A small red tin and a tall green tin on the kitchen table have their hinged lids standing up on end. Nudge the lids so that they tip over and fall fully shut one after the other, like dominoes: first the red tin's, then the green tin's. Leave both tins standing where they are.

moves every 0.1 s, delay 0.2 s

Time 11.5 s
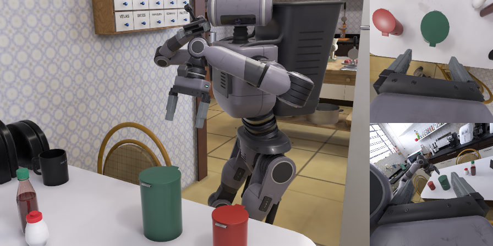C518 R504527624480506402406526521094e472563720 L495587509476594477418494557094e573562506

hold
hold
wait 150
done
